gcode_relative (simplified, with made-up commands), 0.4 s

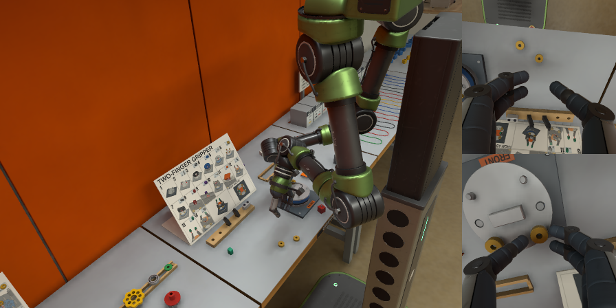R 376 -22 883, 0 1 -100, 17 99 1, 27, tips 0 -23 145, 12 21 147, -12 21 147. L 242 200 991, 0 0 -100, 0 100 0, 27, tips 0 23 145, 12 -21 146, -12 -22 147. Base. Camera -292 983 1883, 57 -60 -56, -76 -64 -10

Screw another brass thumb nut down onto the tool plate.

T1 G91 G1 X0.3 Y1.7 Z-8.9 A0.1 B-0.2 C48.3 S26.7
T2 G91 G1 X0.0 Y0.1 Z0.0 A0.0 B0.0 C0.0 S27.2
